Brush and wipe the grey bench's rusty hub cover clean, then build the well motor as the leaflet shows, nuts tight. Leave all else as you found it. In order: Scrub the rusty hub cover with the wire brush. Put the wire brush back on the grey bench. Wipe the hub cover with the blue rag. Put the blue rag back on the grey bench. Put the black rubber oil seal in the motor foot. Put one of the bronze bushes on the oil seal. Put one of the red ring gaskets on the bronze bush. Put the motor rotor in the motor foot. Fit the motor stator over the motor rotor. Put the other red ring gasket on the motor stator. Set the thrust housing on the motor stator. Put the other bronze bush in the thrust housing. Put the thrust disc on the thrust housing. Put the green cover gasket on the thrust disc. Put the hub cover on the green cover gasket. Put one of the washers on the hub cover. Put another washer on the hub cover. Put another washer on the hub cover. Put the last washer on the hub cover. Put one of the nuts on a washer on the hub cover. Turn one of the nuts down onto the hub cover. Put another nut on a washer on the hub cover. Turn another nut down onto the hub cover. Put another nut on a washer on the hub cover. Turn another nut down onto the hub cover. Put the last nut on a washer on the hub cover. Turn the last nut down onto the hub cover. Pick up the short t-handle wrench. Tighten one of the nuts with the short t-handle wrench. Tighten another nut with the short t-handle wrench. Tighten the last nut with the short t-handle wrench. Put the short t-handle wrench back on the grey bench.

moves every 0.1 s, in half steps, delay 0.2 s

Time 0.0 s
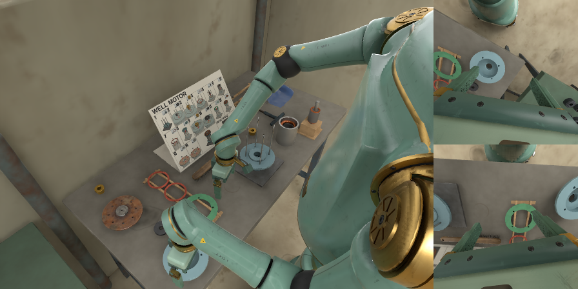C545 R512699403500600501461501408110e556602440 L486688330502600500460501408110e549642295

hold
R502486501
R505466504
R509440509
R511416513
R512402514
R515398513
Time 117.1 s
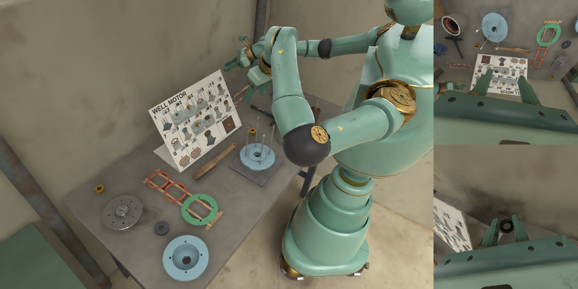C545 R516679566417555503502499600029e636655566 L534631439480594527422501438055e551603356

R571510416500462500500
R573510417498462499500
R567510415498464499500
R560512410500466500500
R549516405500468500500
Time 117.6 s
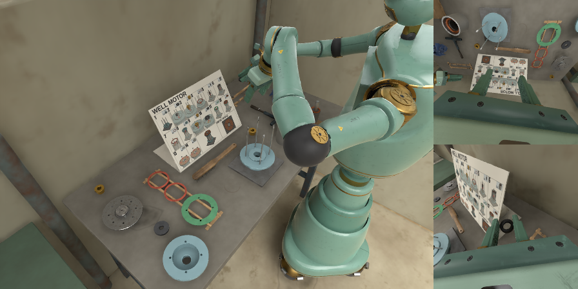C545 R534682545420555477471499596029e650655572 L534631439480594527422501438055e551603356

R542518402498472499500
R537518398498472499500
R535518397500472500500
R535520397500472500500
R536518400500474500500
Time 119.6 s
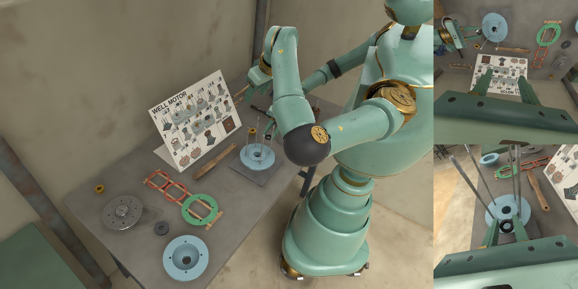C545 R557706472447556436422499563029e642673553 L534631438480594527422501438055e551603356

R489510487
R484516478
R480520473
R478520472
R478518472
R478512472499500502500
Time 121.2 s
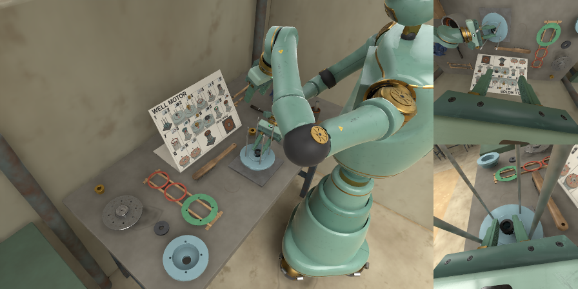C545 R545714458447555435422499563029e631677538 L534631438480594527422501438055e551603356

R502502501
R500504503
R499506502
R500506500
R500508500
R502508501
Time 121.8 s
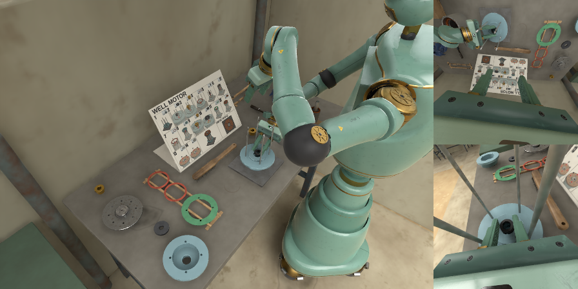C545 R545715458447555435422499563029e631677538 L534631438480594527422501438055e551603356

hold
R500504500
R500502500
hold
hold
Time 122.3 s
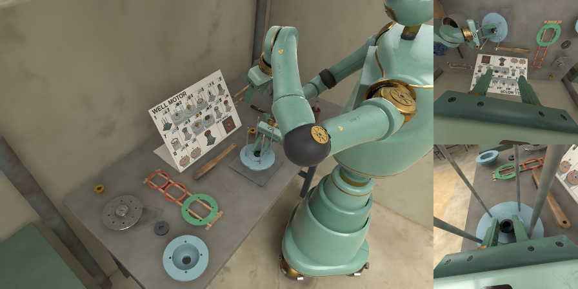C545 R545716458447555435422499563029e631677537 L534631438480594527422501438055e551603356

hold
R500500500
R500502500
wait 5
R502500501
hold
R502498501501500498514
R502498501501500498505
R500498500500500500500
R500498500
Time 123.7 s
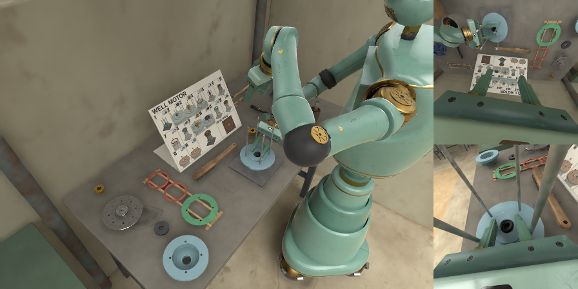C545 R545716458448555435422499563034e631677537 L534631438480594527422501438055e551603356

hold
hold
R503492502500500500497
R505484506500500500496
R514476515500500500497
R522474524
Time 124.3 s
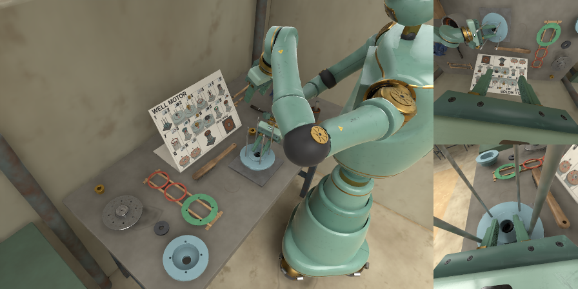C545 R545715458448555435422499563030e631677538 L534631438480594527422501438055e551603356

R529472531
R532470538
R534468542
R534468542
R529468546499498502505
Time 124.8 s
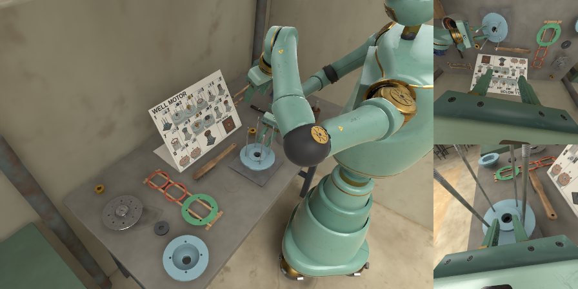C545 R553707467447555435422499563028e638674548 L534631438480594527422501438055e551603356

R518468553499500502510
R497478569495500504500
R479490584492498507508
R466498594491498509500
R462502596491500509506
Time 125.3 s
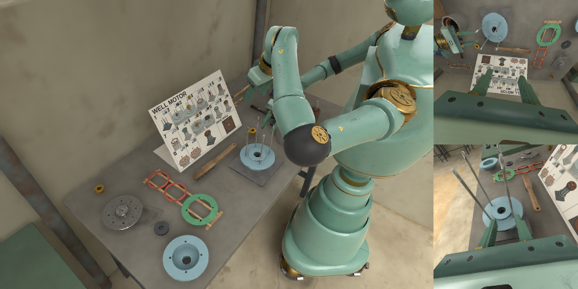C545 R555701483446552434422499562046e644668560 L534631438480594527422501438055e551603356

R465508588491502506500
R473518577494500505500
R491536560
R503552547499500502500
R508558540
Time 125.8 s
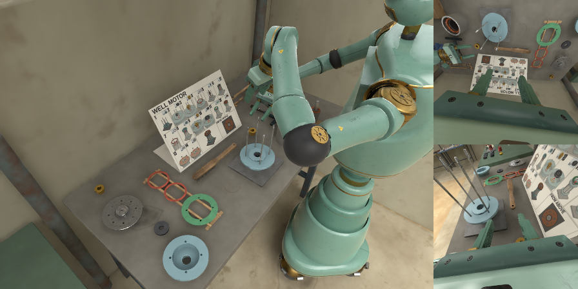C545 R548706505444545431422499562052e646666562 L534631438480594527422501438055e551603356

R509558539
R508548530
R506534522
R503518512
hold
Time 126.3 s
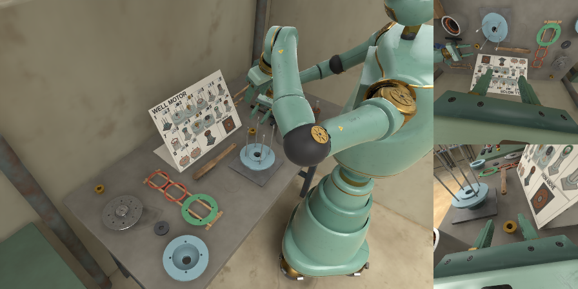C545 R549719514444545430422499562052e648671558 L534631439480594527422501438055e551603356

hold
hold
R496508495500500500503
R493516490500500500497
R486526482
R483534483
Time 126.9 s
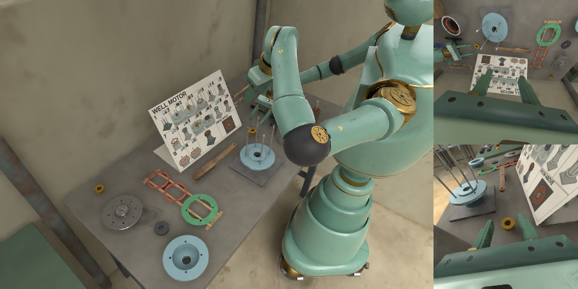C545 R549721514444545430422499562055e647672556 L534631439480594527422501438055e551603356

R486534482
R491528489
R495520494
R500514497
R500506497500500500503
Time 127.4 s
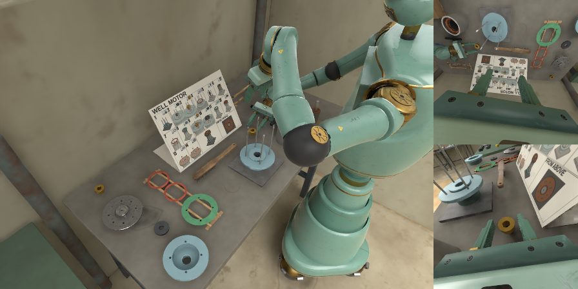C545 R546728510444545430422499562049e642675550 L534631438480594527422501438055e551603356

hold
hold
R502500501500500500491
hold
hold
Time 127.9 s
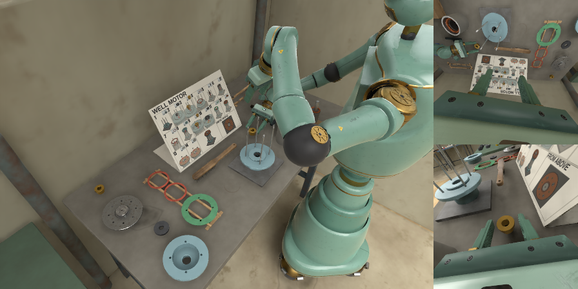C545 R545730510444545430422499562052e641675549 L534631438480594527422501438055e551603356

R500498500500500500491
hold
R500500500500500500491
hold
hold
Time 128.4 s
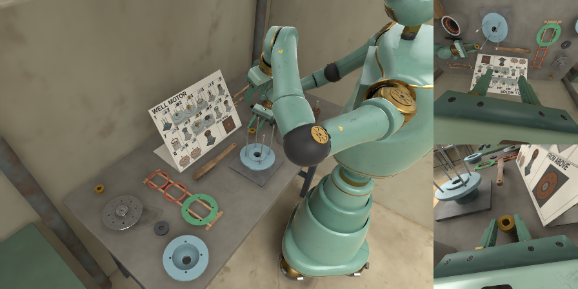C545 R545730510444545430422499562036e641675549 L534631438480594527422501438055e551603356

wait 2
R501484498
R501468498
R500446500
R500430497500496500500
R501414486500488500500
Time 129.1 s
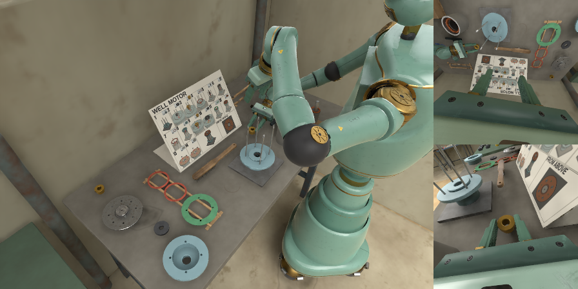C545 R545726510444545431422499563036e643673553 L534631439480594527422501438055e551603356

R499408474499480502500
R498402466499474502500
R497398463500470500500
R498396462500468500500
R498396462500468500500
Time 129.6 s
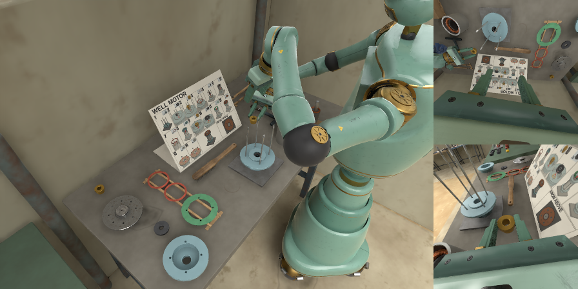C545 R545703504454545423414498551036e638663561 L534631438480594527422501438055e551603356

R498398462500468500500
R497398460500468500500
R499406454498468499500
R500418446498468499500
R504444426499470502500
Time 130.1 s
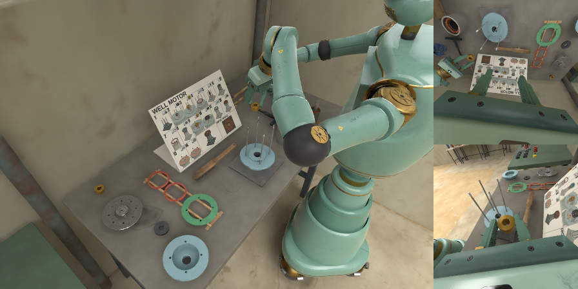C545 R544677495478546414403499525036e625650562 L534631439480594527422501438055e551603356

R506470408499470502500
R508486397500472500500
R508490397500474500500
R509498410500480500500
R507504429500486500500
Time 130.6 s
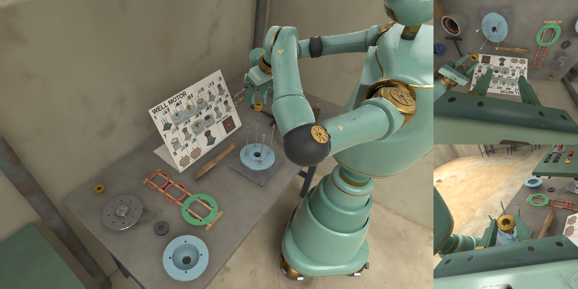C545 R545667473502545411400499498036e610645549 L534631438480594527422501438055e551603356

R506508455
R504508474
R504506488
hold
hold
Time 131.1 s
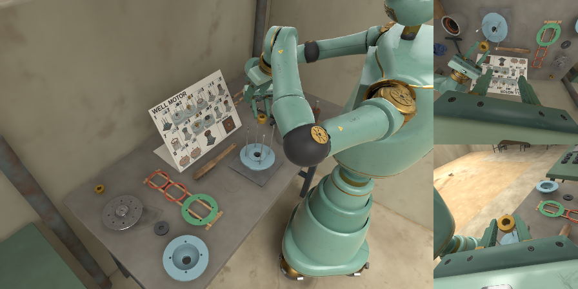C545 R546668459509545411401499489036e605646542 L534631439480594527422501438055e551603356

R500498500
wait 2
R502512501
R502530501
R502550501
R502562501497500500500
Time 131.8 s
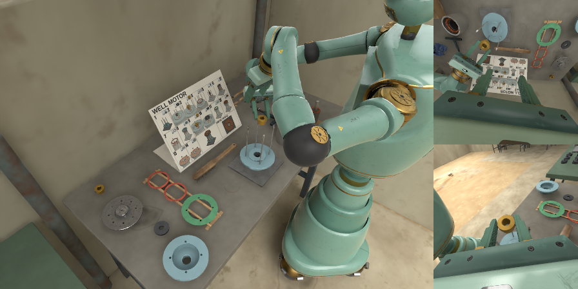C545 R546670459509545411401499489036e606648541 L534631438480594527422501438055e551603356

R500570503
R500574500500500500500
R500578500
R500580500
R502578501
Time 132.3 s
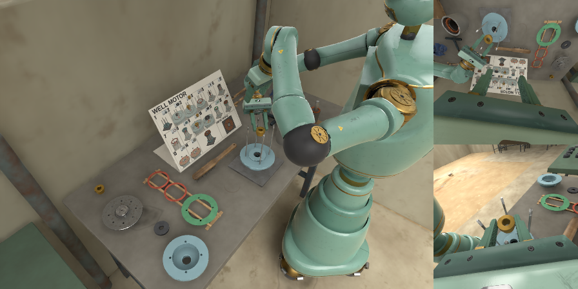C545 R546688459510544411401499489036e607655535 L534631439480594527422501438055e551603356

R502574501
R500564500
R500550500
R500534500
R502520501
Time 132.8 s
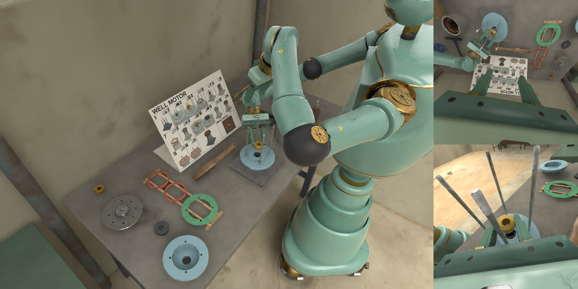C545 R546707459510544411401499489036e607660526 L534631439480594527422501438055e551603356

R502510501
hold
R501498498
hold
hold
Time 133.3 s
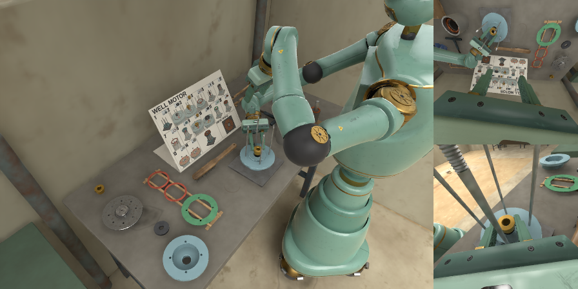C545 R546711459509545411401499489036e606660523 L534631438480594527422501438055e551603356

hold
R500502500
R500504500
R501506498
R503508500
R502510501
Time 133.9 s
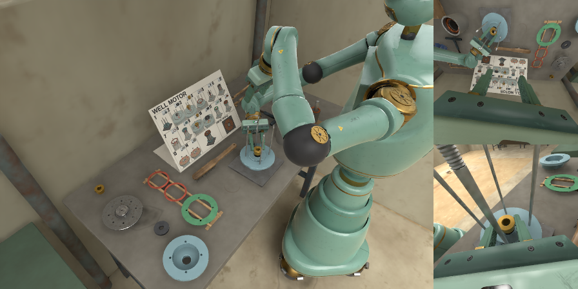C545 R546712459509544411401499489036e606660522 L534631438480594527422501438055e551603356

R500508500
R500506500
R500506500
R502504501
R502504501
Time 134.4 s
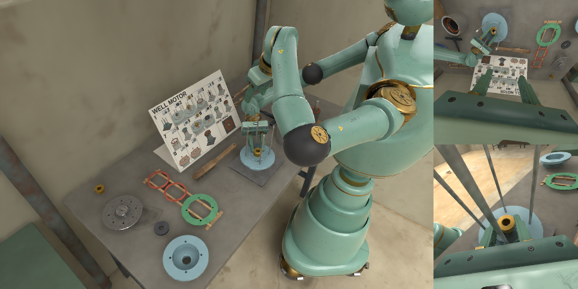C545 R546714459509544411401499489036e606660520 L534631438480594527422501438055e551603356

hold
hold
hold
hold
R502500501
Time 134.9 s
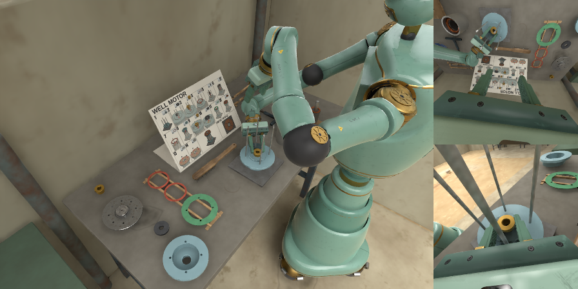C545 R546715459509544411401499489036e606660519 L534631438480594527422501438055e551603356

R502502501
R502506501
R502508501
R502508501
R502508501
R499508502
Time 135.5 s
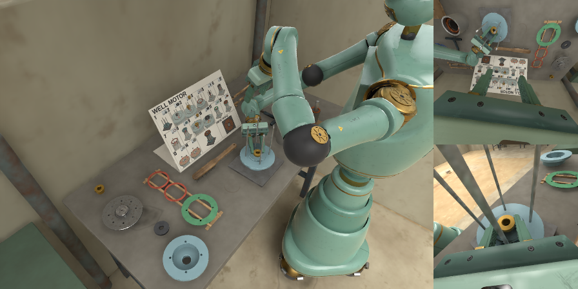C545 R546716459509544411401499489036e605660517 L534631438480594527422501438055e551603356

hold
R499510502
hold
hold
R500508500
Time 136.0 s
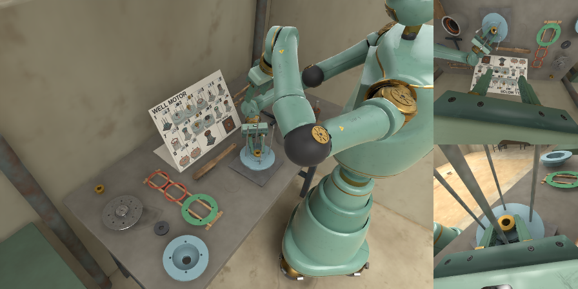C545 R546716459510543410401499489036e604659514 L534631438480594527422501438055e551603356

hold
R500504500
R499502502
R499500502
R499500502502500501514
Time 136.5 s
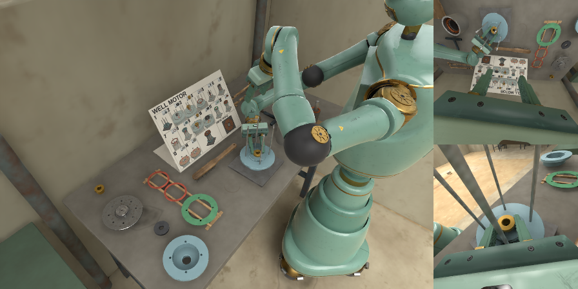C545 R546716459510544411401499489036e605660516 L534631438480594527422501438055e551603356

R500498500500500500508
hold
hold
hold
hold
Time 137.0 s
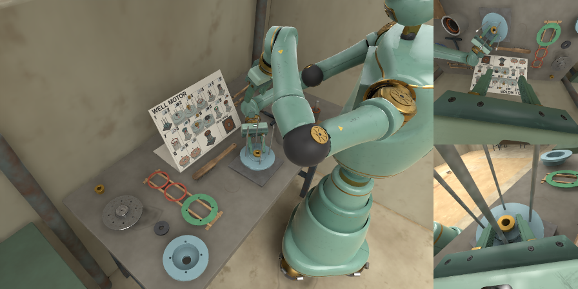C545 R546716459510544411401499489044e605660516 L534631438480594527422501438055e551603356

R502500501
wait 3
R500496500
R502492501
R502488501
R500486503
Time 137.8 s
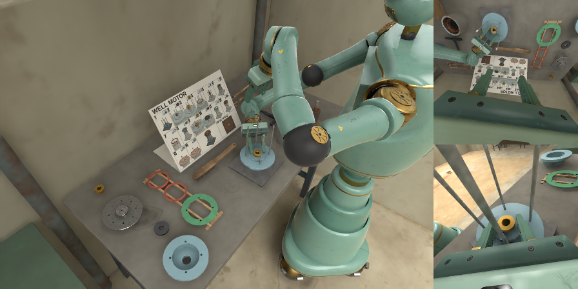C545 R546716459510544411401499489044e605660518 L534631438480594527422501438055e551603356

R499486502
R500490500
hold
hold
hold
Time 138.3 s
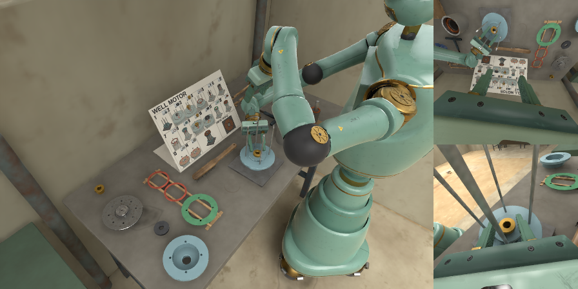C545 R546713459509544411401499489044e606660521 L534631438480594527422501438055e551603356

R502498501500500500491
hold
R500500500500500500491
R501500498
R501498498500500500491
hold
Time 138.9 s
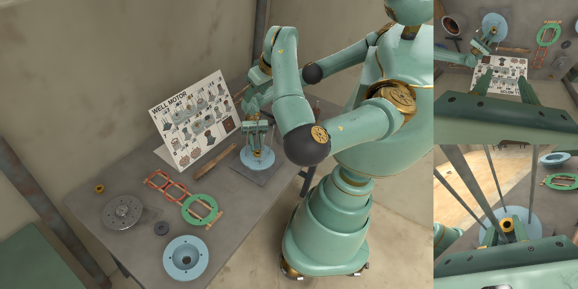C545 R546713459510544411401499489029e606660521 L534631438480594527422501438055e551603356

hold
hold
R500502500
hold
R503504500
R502508501
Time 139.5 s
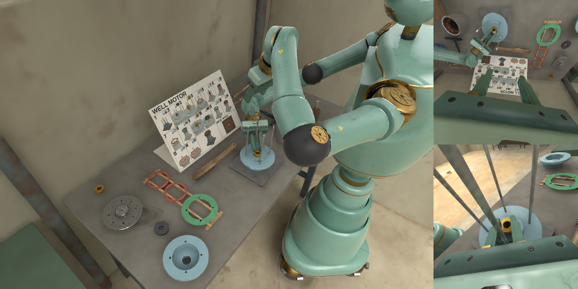C545 R546713459510544411401499489020e606660521 L534631438480594527422501438055e551603356

R500510500
R500506500
R502508501
hold
hold
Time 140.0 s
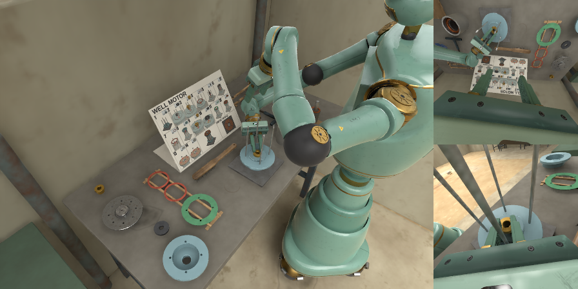C545 R546714459510543410401499489020e605660519 L534631438480594527422501438055e551603356

hold
R500498503503500500505
R501488506503500500510
R498470516
R498458530
R497452548
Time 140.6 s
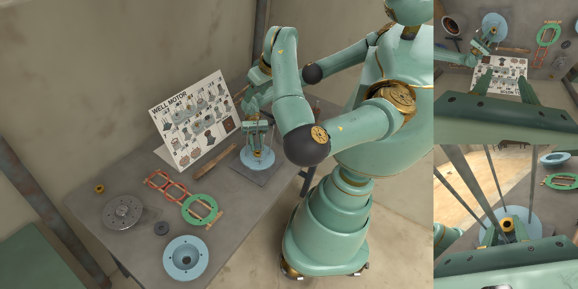C545 R546711461510544411401499489030e606660523 L534631438480594527422501438055e551603356

R495450561
R498452568502502501500
R505454568506506499505
R521456567511514498500
R532456568517522497500
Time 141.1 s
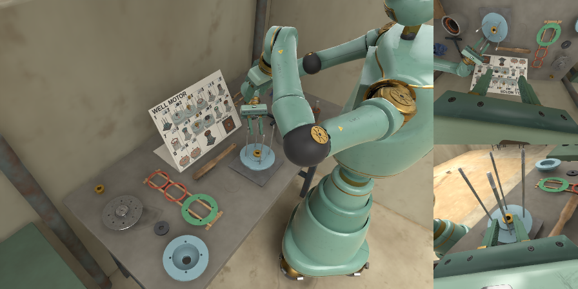C545 R546699476507546412400499491035e610655540 L534631438480594527422501438055e551603356

R539454568521526495500
R539454568522528496500
R541456567522528496500
R542456568524528495504
R544454569524528495500
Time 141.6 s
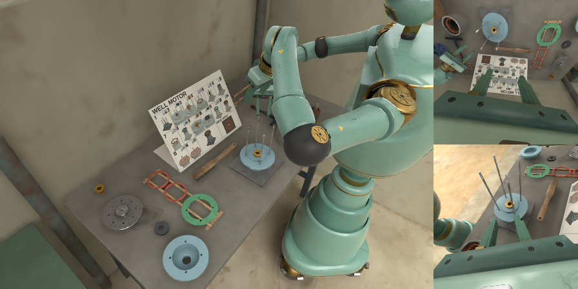C545 R555688493489562423401501515035e627648565 L534631438480594527422501438055e551603356

R545456570524528495505
R549460573522526494500
R550462574523524492500
R554466579524524488500
R559470582525522483500
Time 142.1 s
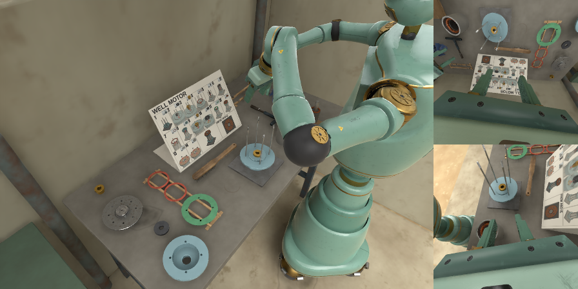C545 R567677512475578442408500540040e645635579 L534631439480594527422501438055e551603356

R561472586526520482500
R561472586526518482500
R561474586527518480500
R562474588525518479500
R563474590525518479500
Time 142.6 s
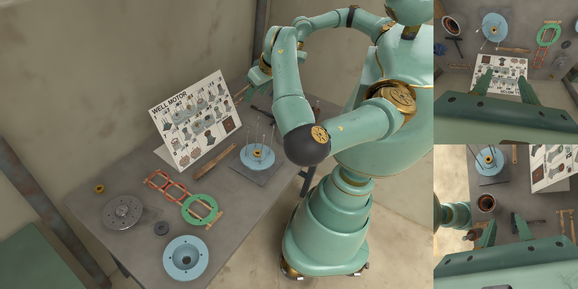C545 R582670534478591466418501557040e660622584 L534631439480594527422501438055e551603356

R562474588524518480500
R553478573522516484500
R538484553517512487500
R519490529
R506496509 L500500500
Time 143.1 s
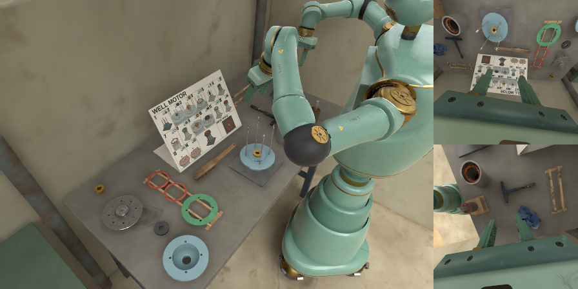C545 R596664553487598487427500569040e672616585 L534631439480594527422501438055e551603356

R502500501501500498500
hold
hold
hold
B500503498
B500512491
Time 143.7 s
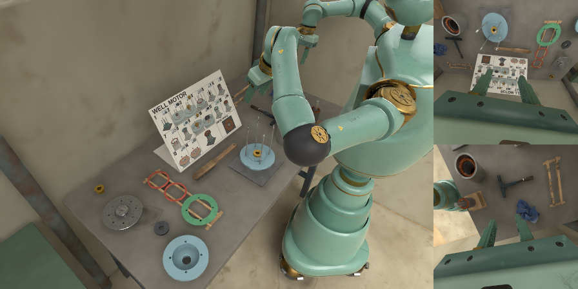C545 R596664554489599488428500569040e673616585 L534631439480594527422501438055e551603356

B501524481
B501535471
B502543465
B502548461
B502549461
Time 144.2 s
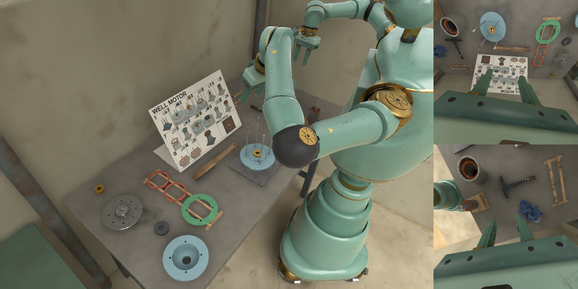C545 R598664548488599489432500573040e676616571 L529631436482594528418501443055e538603352

B502545464
B501537470
R500500503 B500527478
B500515489
hold
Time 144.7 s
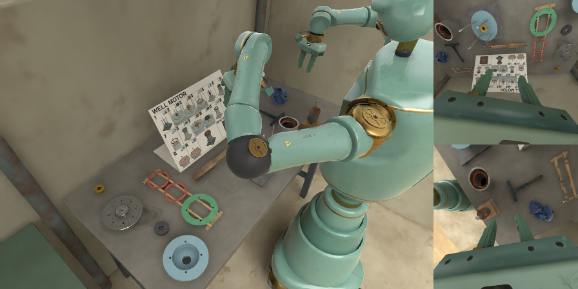C545 R599663534487599490442500581040e680616549 L516631432486594530412501453055e517603348

hold
hold
hold
hold
hold
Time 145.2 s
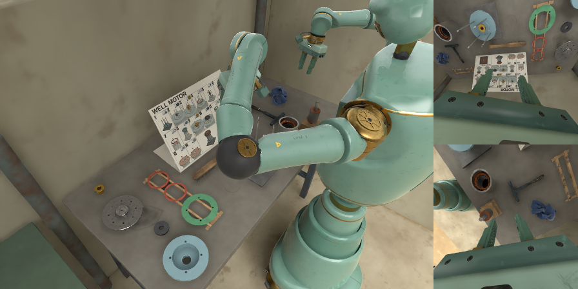C545 R599664533487599490443500582040e680616548 L516631432486594530411501454055e516603347

hold
L497506498498492499504
L494512495498484496500
L489520492498474493500
L484526491499468492504
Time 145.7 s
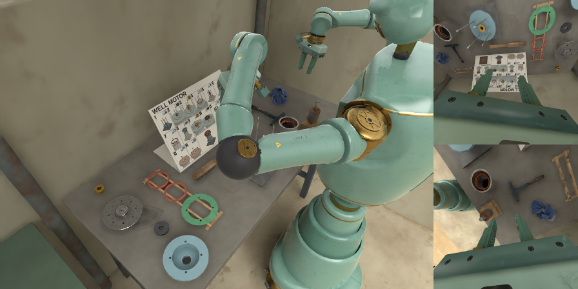C545 R599664533487599490443500582040e680616548 L515632432485595529413501451059e516603347

L483528490497464490500
L485528489496464492503
L484526491496464492500
L484528491496464492503
L483528490497464490500
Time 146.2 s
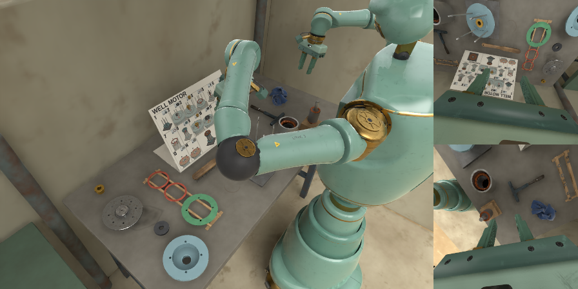C545 R599664533487599490443500582040e680616548 L511639429485596522431506428066e515604348

L485528489497464490504
L485528489497464490500
L485528489496464492503
L485528489496464492500
L485528489496464492503
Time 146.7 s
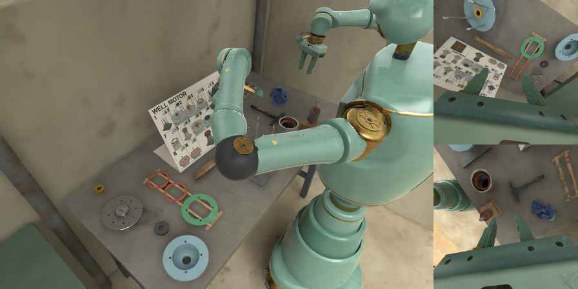C545 R599664533487599490443500582040e680616548 L507646427488598514459508409076e515605348

L484528491497464490500
L484528491497464490503
L486528492497464490500
L487528491496464492503
L487528491496464492500
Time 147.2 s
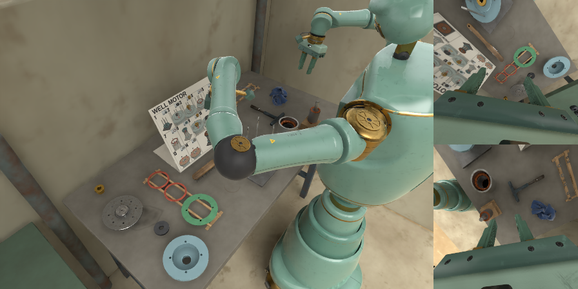C545 R599664533487599490443500582040e680616548 L503654425492599507491507401082e514606350

L487528491497466490504
L486528492497466490500
L484528491499464492500
L485530494501464491500
L483532493506466492503
